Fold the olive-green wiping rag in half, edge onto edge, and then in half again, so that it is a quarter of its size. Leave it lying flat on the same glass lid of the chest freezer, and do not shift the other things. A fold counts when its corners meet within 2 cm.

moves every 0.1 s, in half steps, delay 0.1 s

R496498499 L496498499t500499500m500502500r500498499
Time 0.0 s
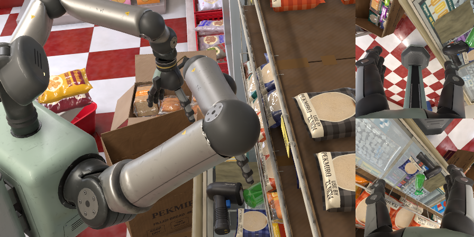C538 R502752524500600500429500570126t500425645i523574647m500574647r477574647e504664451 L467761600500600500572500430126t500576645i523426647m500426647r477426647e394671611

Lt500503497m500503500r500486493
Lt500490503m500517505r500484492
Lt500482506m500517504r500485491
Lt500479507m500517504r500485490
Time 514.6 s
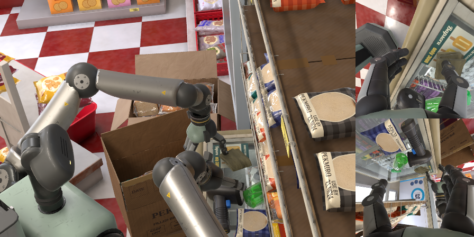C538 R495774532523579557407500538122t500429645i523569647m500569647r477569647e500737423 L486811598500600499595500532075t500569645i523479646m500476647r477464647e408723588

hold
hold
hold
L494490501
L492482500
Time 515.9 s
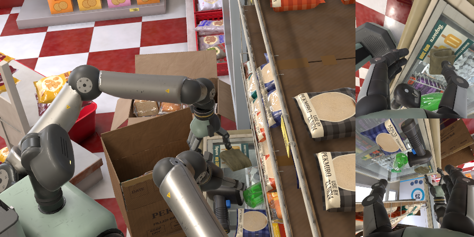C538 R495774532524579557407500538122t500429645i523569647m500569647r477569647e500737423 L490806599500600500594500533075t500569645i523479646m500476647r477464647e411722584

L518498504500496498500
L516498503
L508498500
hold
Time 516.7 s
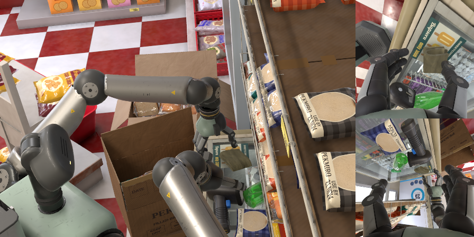C538 R495774532524579557407500538122t500429645i523569647m500569647r477569647e500736423 L494806599502600500594498535075t500569645i523479646m500476647r477464647e414725582

L519502508496500501500
L524504511496500501500
L522504511496500501500
L521504509498500502500
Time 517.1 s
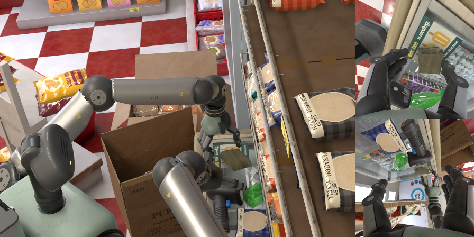C538 R495774532524579557407500538122t500429645i523569647m500569647r477569647e500736423 L499806601500600497594501535075t500569645i523479646m500476647r477464647e419729580

L519506506498500502500
L512512503498500502500e527538490
L502522502e519532498
L494524501500500502500e509520506
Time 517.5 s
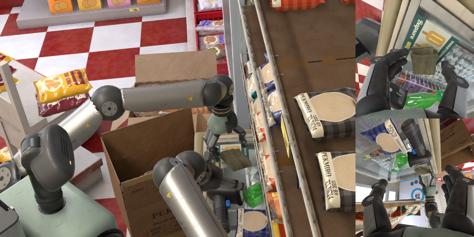C538 R495774532524579557407500538122t500429645i523569647m500569647r477569647e500736423 L502809602499600496594503535075t500569645i523479646m500476647r477464647e424736577

L490516500
L490510498
hold
hold
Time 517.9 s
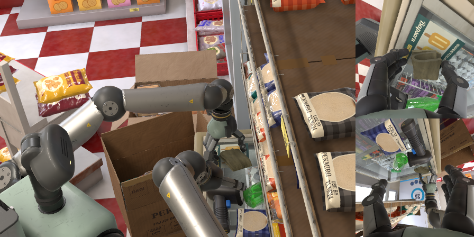C538 R495774532524579557407500538122t500429645i523569647m500569647r477569647e500736423 L501812602498600495594504535075t500569645i523479646m500476647r477464647e425737578

hold
L494498501
hold
L494498501
L494498501
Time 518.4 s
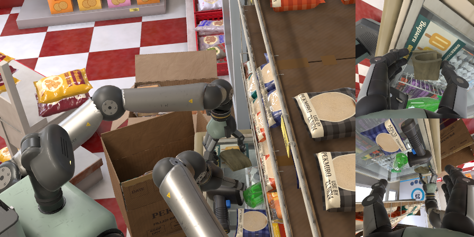C538 R495774532523579557407500538122t500429645i523569647m500569647r477569647e500736423 L501813602498600496594504535075t500569645i523479646m500476647r477464647e425737579

hold
hold
L496498499
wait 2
L496498501
L495498503
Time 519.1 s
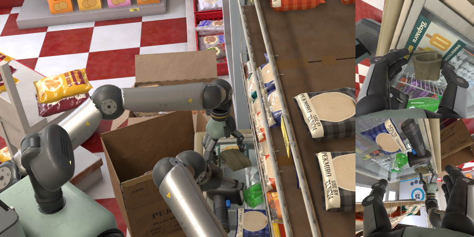C538 R495774532523579557407500538122t500429645i523569647m500569647r477569647e500736423 L501812603498600496594504535075t500569645i523479646m500476647r477464647e424737579

L493498503
L493498503
L495498503
L495498503
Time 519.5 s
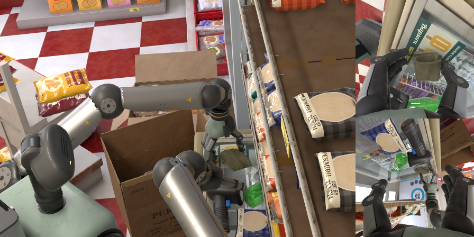C538 R495774532524579557407500538122t500429645i523569647m500569647r477569647e500736423 L500812603498600495594504535075t500569645i523479646m500476647r477464647e424736579

L496498501
hold
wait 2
L498498500
L500498500
